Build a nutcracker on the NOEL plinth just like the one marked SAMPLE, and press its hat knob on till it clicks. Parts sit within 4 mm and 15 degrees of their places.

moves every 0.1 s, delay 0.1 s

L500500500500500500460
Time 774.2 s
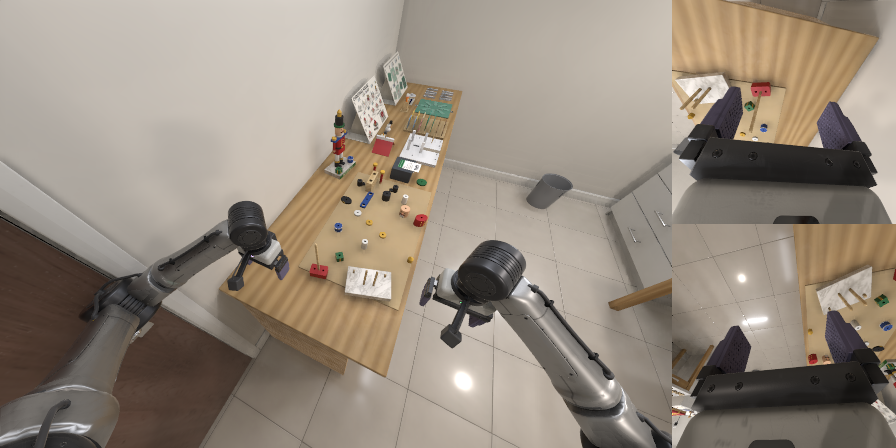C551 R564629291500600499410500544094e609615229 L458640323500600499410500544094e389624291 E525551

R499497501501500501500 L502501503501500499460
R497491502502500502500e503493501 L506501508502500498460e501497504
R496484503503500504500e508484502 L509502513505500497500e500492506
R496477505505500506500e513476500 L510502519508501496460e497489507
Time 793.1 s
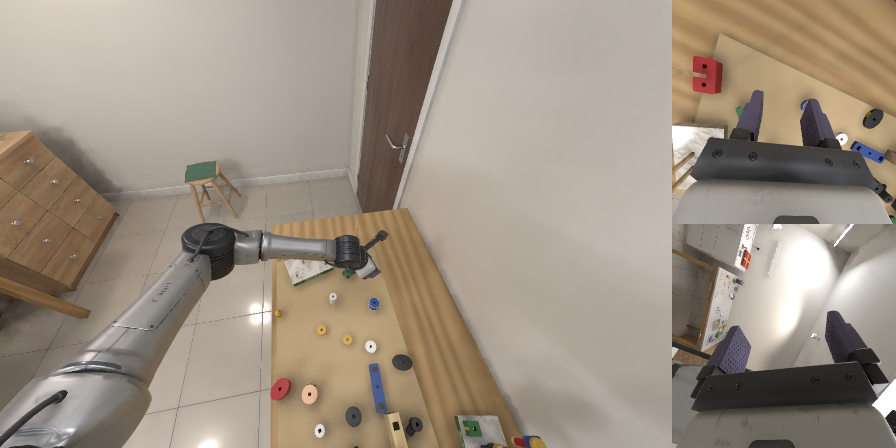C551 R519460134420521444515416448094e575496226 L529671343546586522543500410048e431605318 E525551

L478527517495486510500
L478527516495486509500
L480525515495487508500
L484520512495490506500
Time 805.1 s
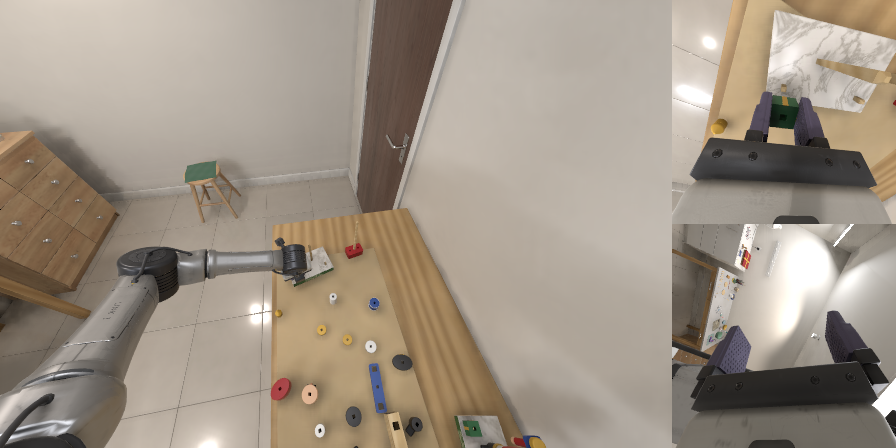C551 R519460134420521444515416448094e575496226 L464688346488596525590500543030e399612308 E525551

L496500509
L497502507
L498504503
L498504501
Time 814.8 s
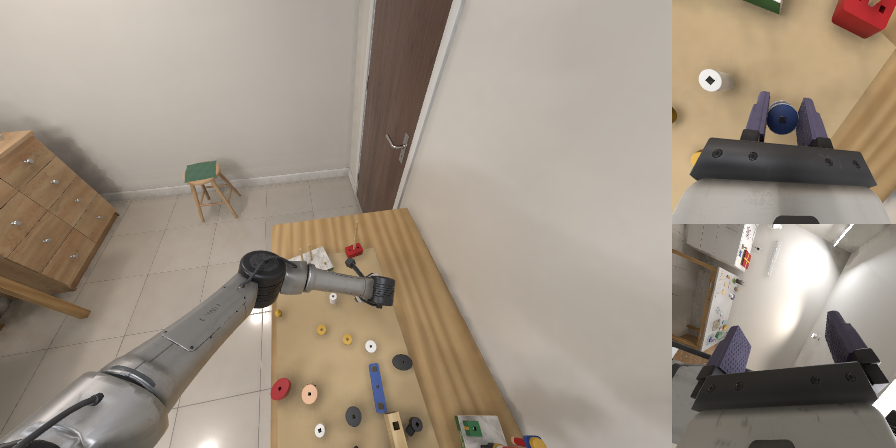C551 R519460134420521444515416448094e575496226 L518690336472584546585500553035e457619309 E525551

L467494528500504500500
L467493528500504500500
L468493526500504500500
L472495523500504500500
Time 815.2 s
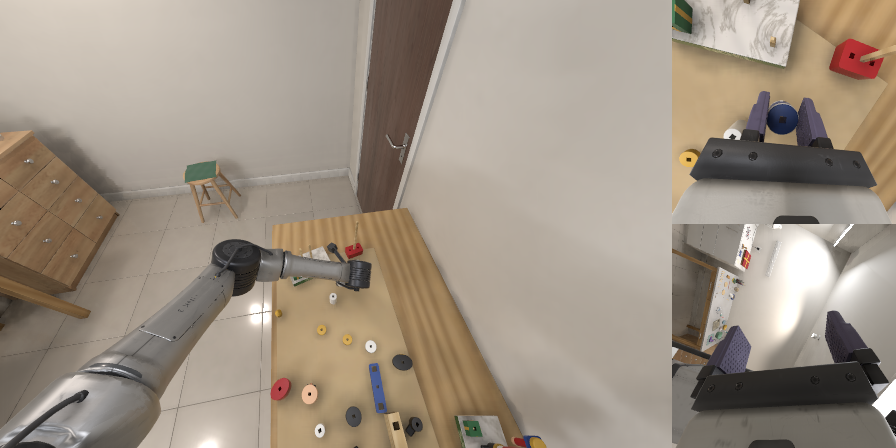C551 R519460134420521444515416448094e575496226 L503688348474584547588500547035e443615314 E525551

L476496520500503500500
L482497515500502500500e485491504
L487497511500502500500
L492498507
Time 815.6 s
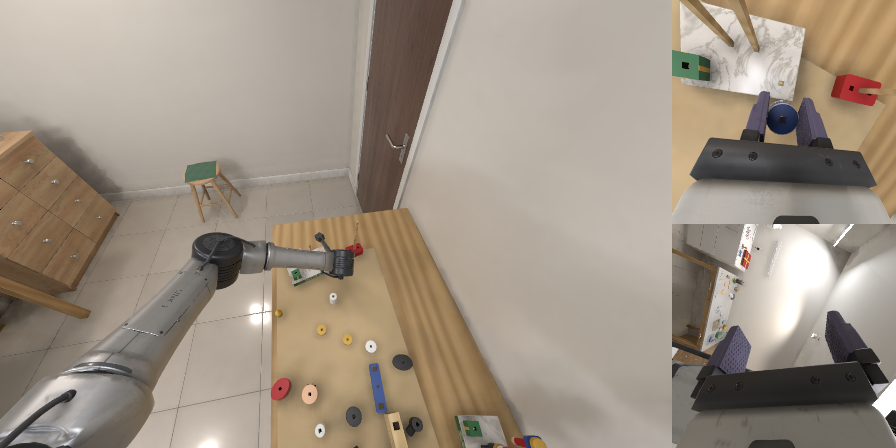C551 R519460134420521444515416448094e575496226 L494686356477584548590500544035e433611316 E525551

L495500503
L498501502
hold
hold
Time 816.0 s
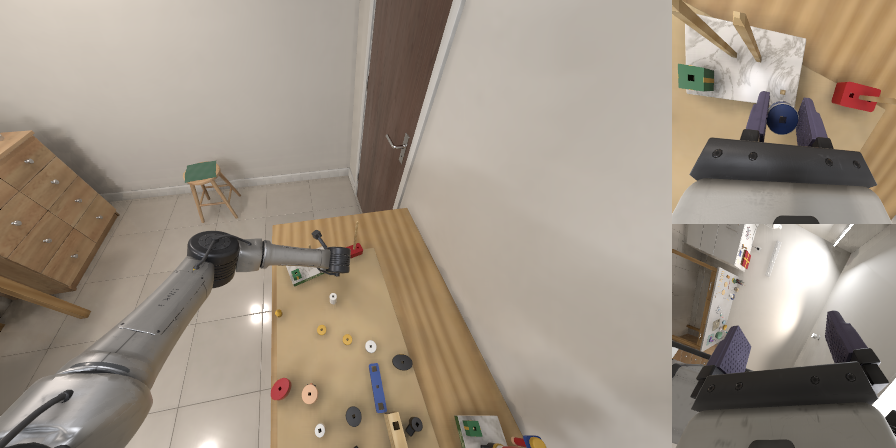C551 R519460134420521444515416448094e575496226 L492686358477584548590500543035e431610316 E525551

L499500500
hold
hold
hold
L499500504
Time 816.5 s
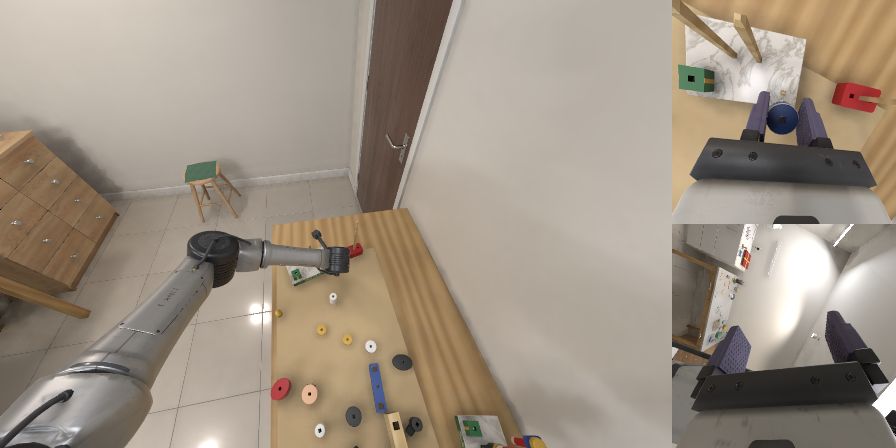C551 R519460134420521444515416448094e575496226 L491686358477584548590500543035e431610316 E525551

L496500508
L494500511500501500500
L493501512
L495502510
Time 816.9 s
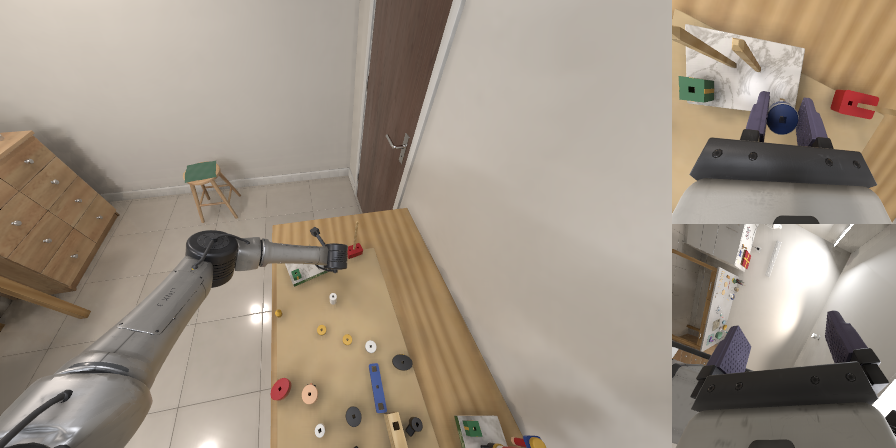C551 R519460134420521444515416448094e575496226 L489686362477584549591500542035e430610316 E525551

L497502506
L499503503
L499504502
L500506501
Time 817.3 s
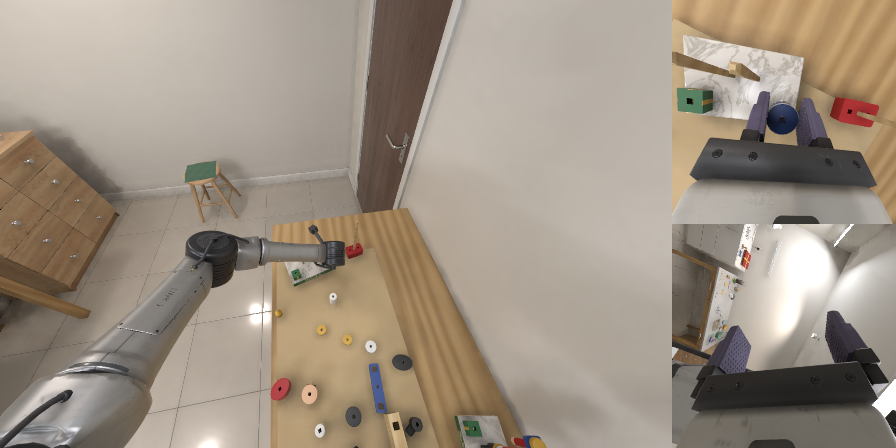C551 R519460134420521444515416448094e575496226 L488687364477584549591500542035e430610316 E525551

L500507500
L500507500
L500506500
L501504500
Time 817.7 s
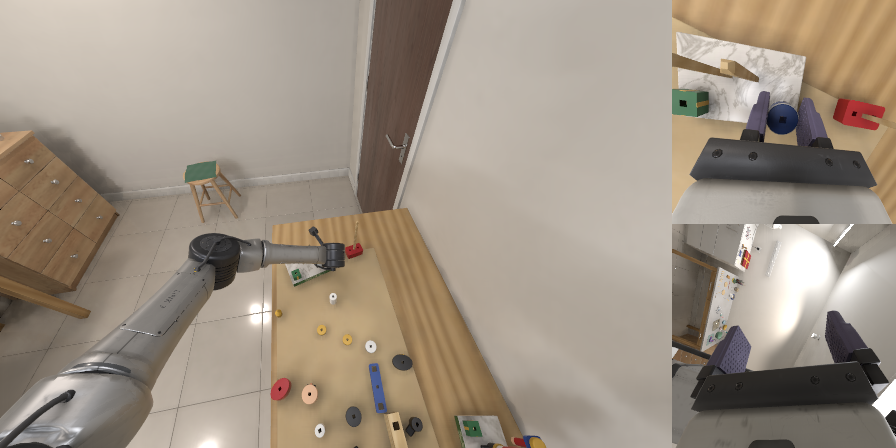C551 R519460134420521444515416448094e575496226 L488690365477584549591500542035e431611316 E525551

hold
hold
hold
L499506500
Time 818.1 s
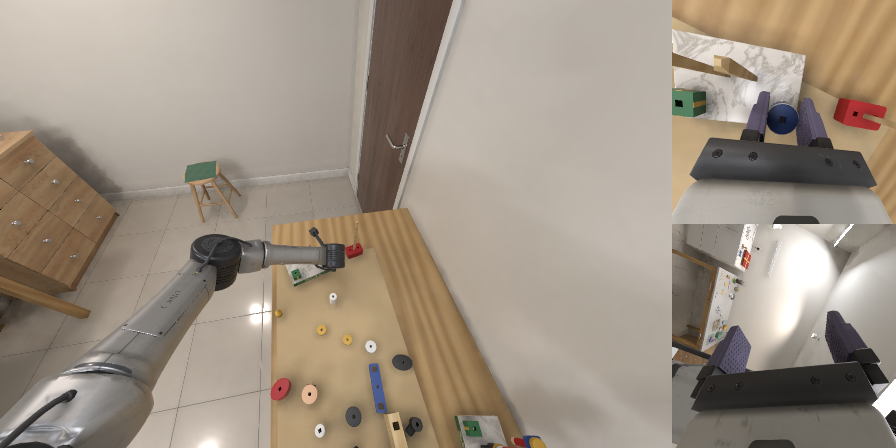C551 R519460134420521444515416448094e575496226 L488691365477584549591500542035e432612315 E525551

L499511500
L499511500
L500507500
hold
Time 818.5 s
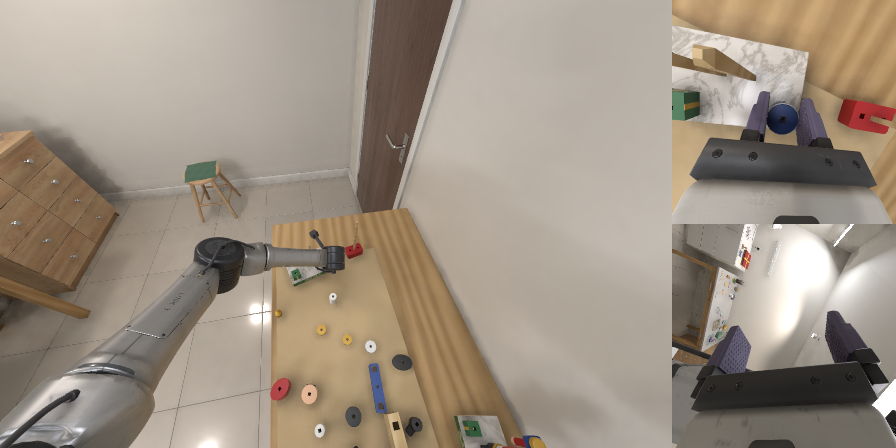C551 R519460134420521444515416448094e575496226 L488695365477584549591500542035e433614315 E525551

L499502500
hold
hold
L499502500500500500515
L499502500500500500509
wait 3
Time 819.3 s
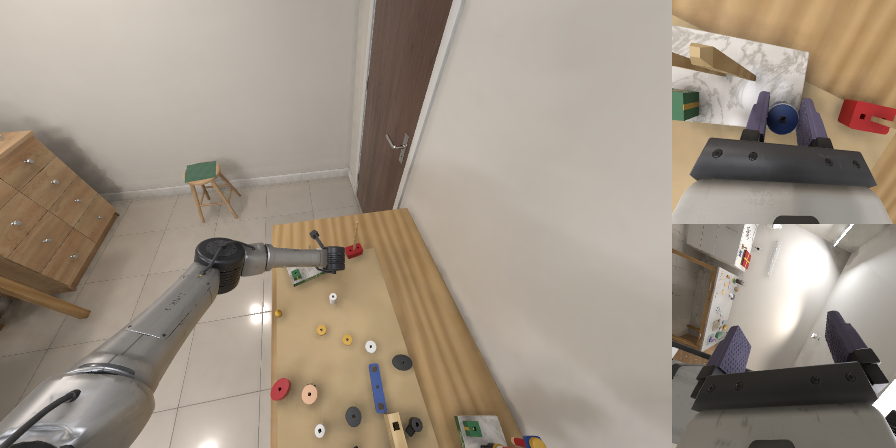C551 R519460134420521444515416448094e575496226 L488695365477584549591500542036e433614314 E525551

hold
L502498498
L505495494
L507492488
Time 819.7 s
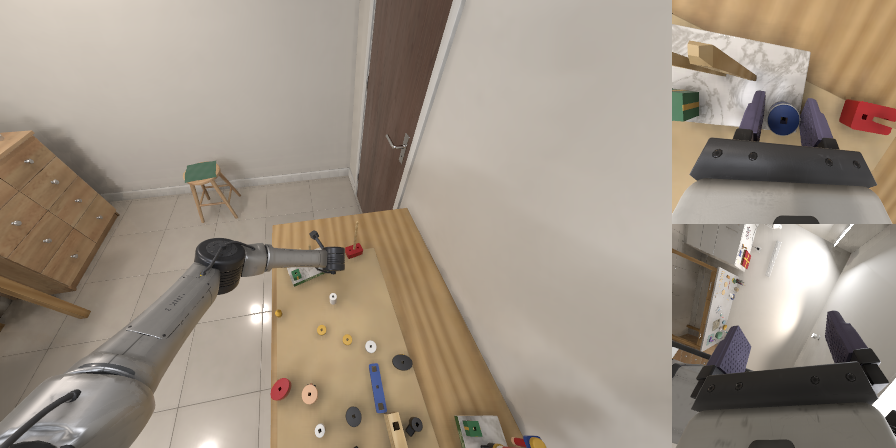C551 R519460134420521444515416448094e575496226 L488695364477584549591500542044e433614314 E525551

L509490482
L512490475499503500503
L516489468498507500500
L519489463498510499500e498495503
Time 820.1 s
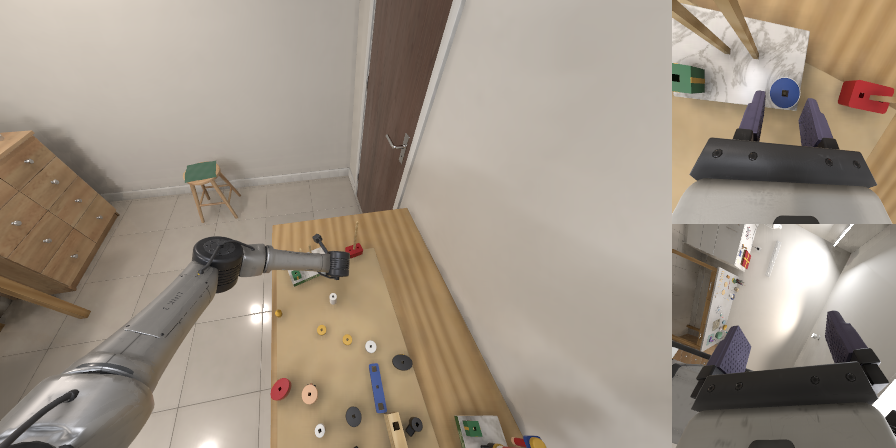C551 R519460134420521444515416448094e575496226 L493691356478585549591500540044e432613315 E525551

L521491459497512499500e501496502
L523494456496513499500e505500500
L525496455496513499500
L527498455497513500500
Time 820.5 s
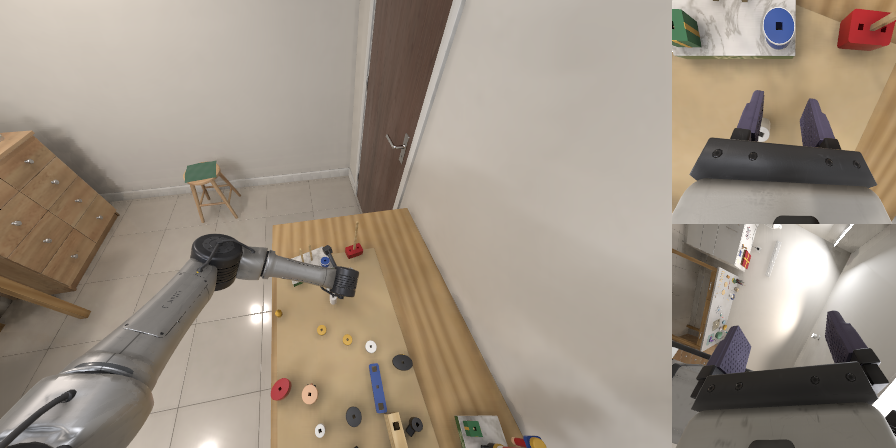C551 R519460134420521444515416448094e575496226 L502687339488587548597500524047e432612315 E525551

L528500455497513500500
L528502454496514500500
L526502455496514500500e521505496
L525501457497513500500
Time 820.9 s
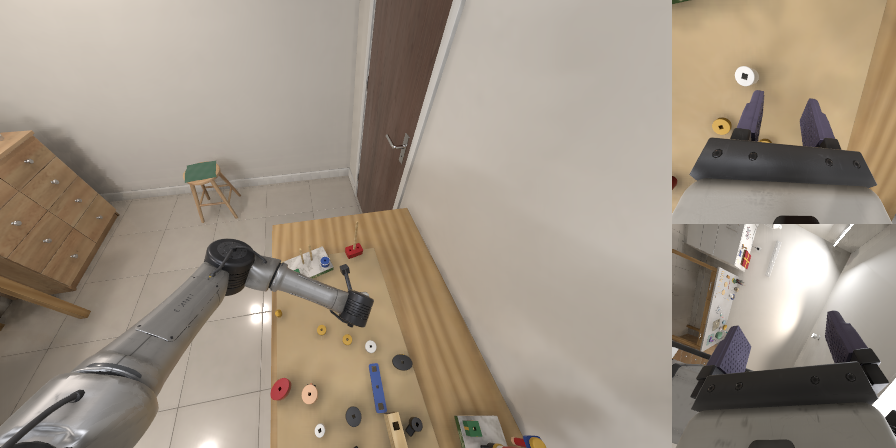C551 R519460134420521444515416448094e575496226 L512686321497589546600501506047e439615314 E525551

L527500458497513500500
L527500455496513500500
L527500453497513500500
L526501452497514501500e531506489
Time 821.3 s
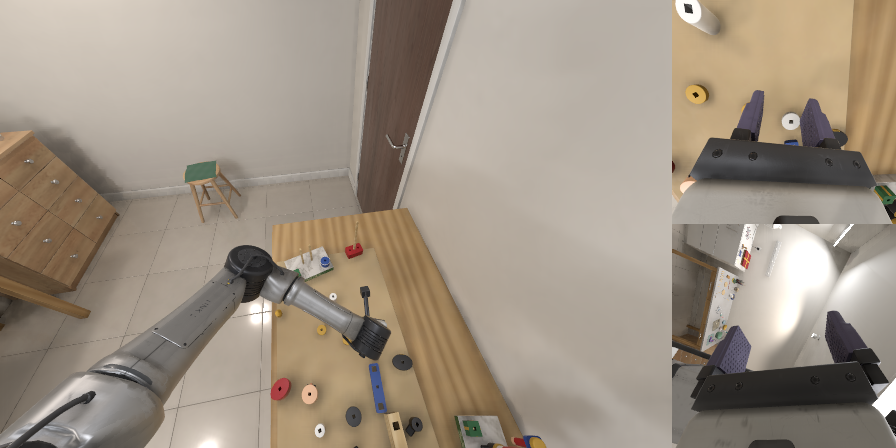C551 R519460134420521444515416448094e575496226 L524687302505591541599501486047e450618311 E525551

L525502452497514501500e531505488
L525501454497513501500e530506485
L523501455496513501500e529506484
L523501455496513501500
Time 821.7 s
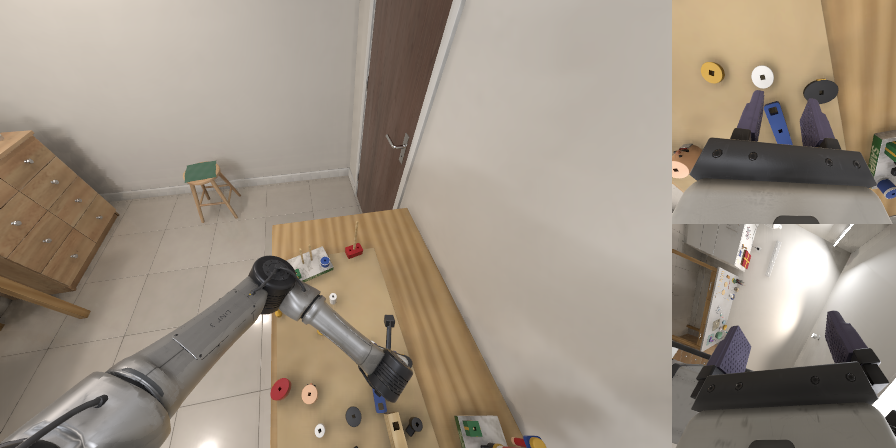C551 R519460134420521444515416448094e575496226 L535687281512593535594501465047e464621305 E525551

L523501455497513501500
L524501455497513502500
L524500459497512502500
L522499466498511501500
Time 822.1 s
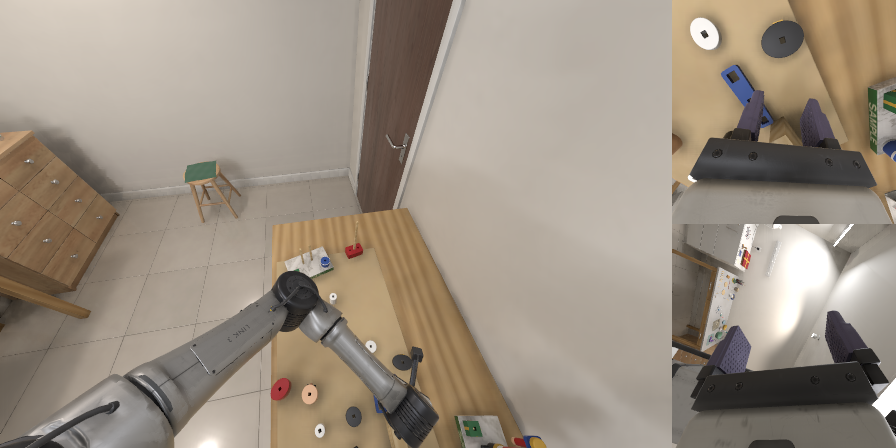C551 R519460134420521444515416448094e575496226 L546688258517595527584501446047e477624296 E525551

L519499473499509501500
L513500480499506501500
L508499486499504500500
L504499492499503500500
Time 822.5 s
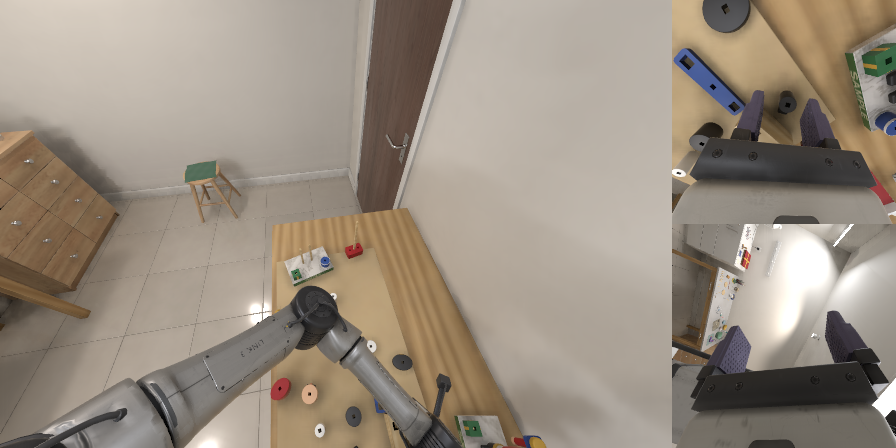C551 R519460134420521444515416448094e575496226 L554687246518596522576501435047e486624288 E525551

L502500497
L501500499
hold
hold
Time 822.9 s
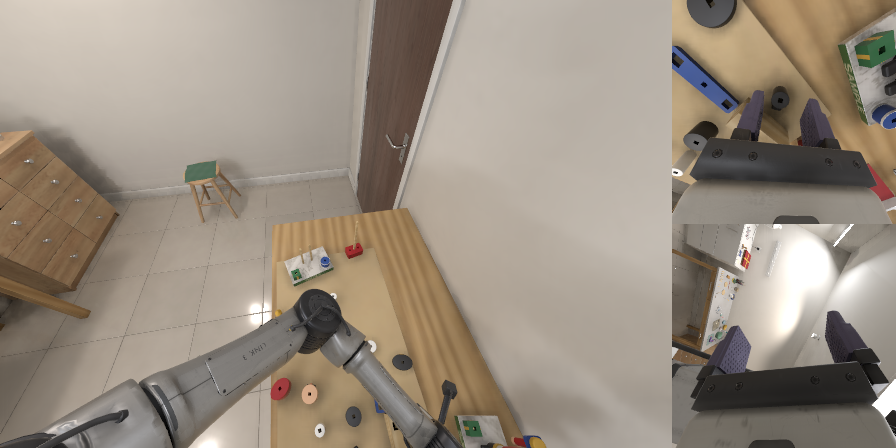C551 R519460134420521444515416448094e575496226 L556687243519596521574500433047e487624287 E525551

hold
L500504502500498500500
L500509503500496500500
L500516504500496500500
L500521503500497500500e499506494
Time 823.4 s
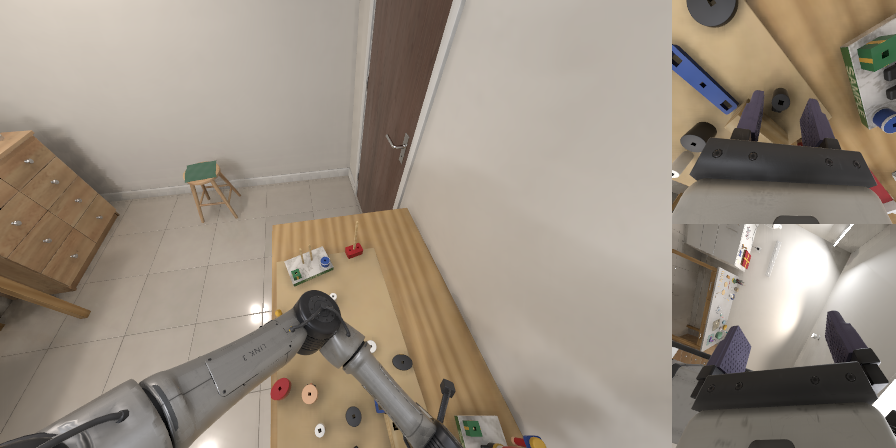C551 R519460134420521444515416448094e575496226 L556689244518596522576500435047e487625286 E525551

L500520501500498500500
L500516500
L499511500
L499506500
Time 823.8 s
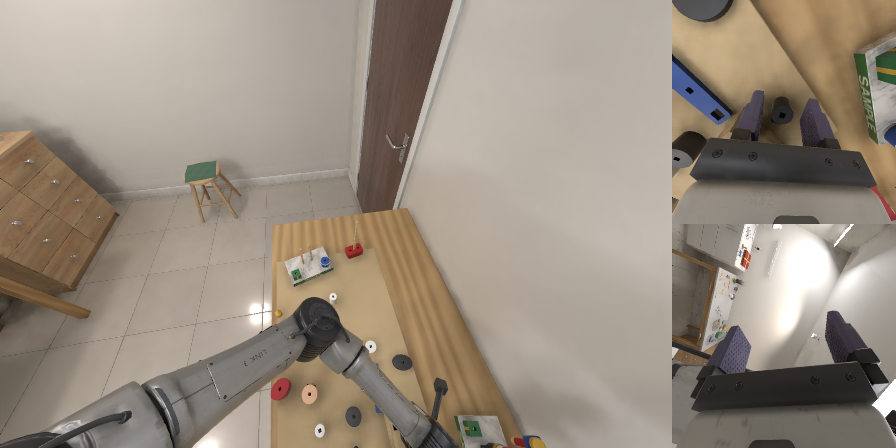C551 R519460134420521444515416448094e575496226 L556697245517596522578500438047e487629284 E525551

hold
L500501500
L500500500500500500476
hold
hold
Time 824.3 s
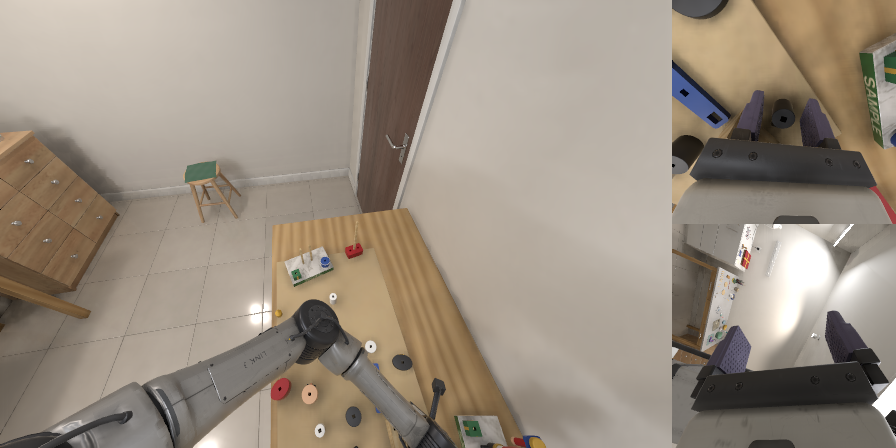C551 R519460134420521444515416448094e575496226 L556699245517596522578500437047e486629283 E525551

hold
hold
hold
hold
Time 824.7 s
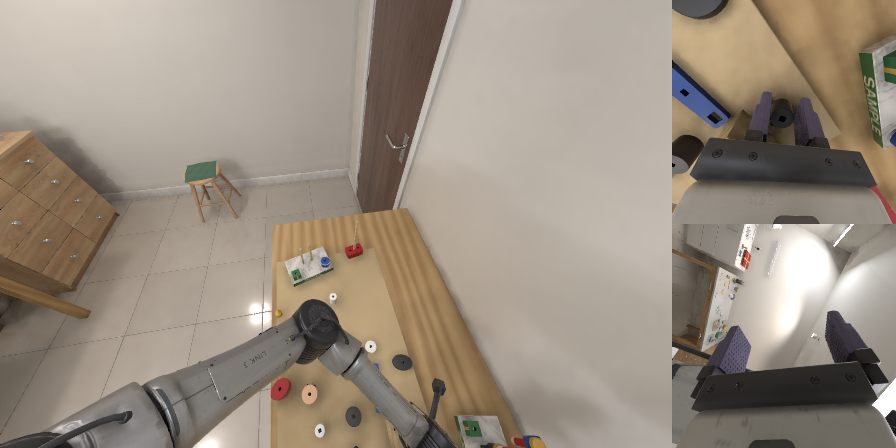C551 R519460134420521444515416448094e575496226 L556699245517596522578500437028e486629283 E525551

hold
hold
L500495500
L500488500
L500479501
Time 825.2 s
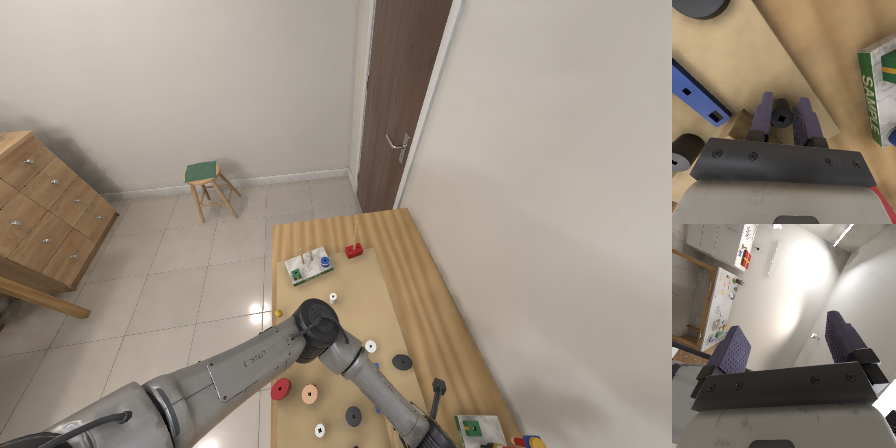C551 R519460134420521444515416448094e575496226 L556697245517596522578500437028e486629284 E525551

L499475502
L497476504500498500500
L495482506500497500500
L497490504
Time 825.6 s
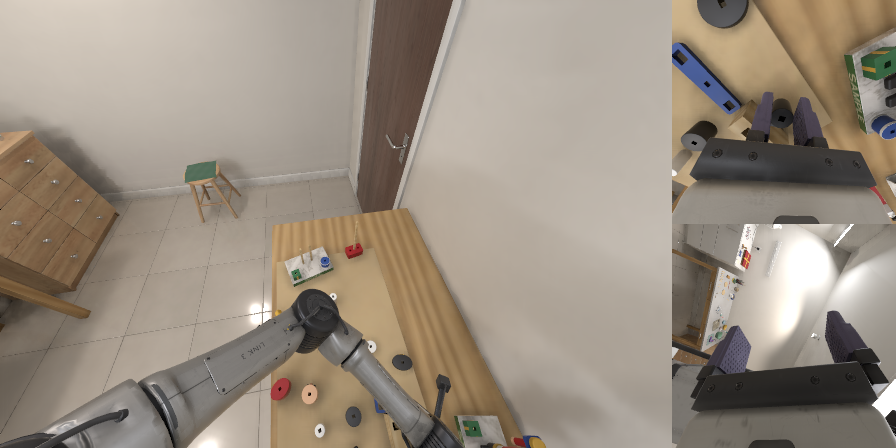C551 R519460134420521444515416448094e575496226 L555687246517596522579500439028e486625288 E525551

hold
hold
L500500500
L499498501
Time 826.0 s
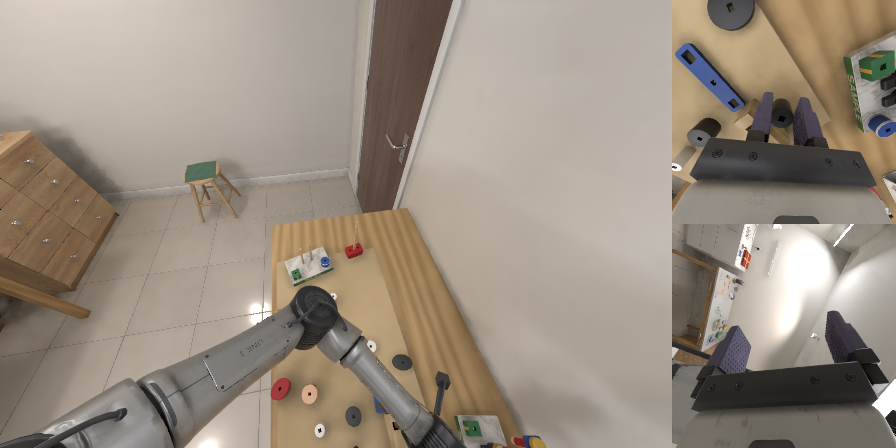C551 R519460134420521444515416448094e575496226 L554686247517596523580500439028e485624289 E525551

L498490503500498500500
L495481507500496500500
L489476516500493500500
L483476526500490501500
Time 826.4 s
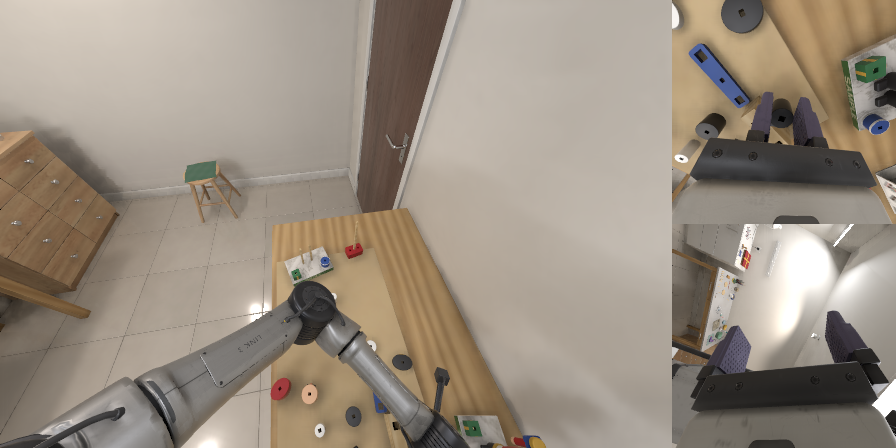C551 R519460134420521444515416448094e575496226 L553681248517596523581500442028e485623291 E525551

L478480534500489501500e478488525
L475486538500488500500e472489526
L474489542500487500500
L475490544500488501500
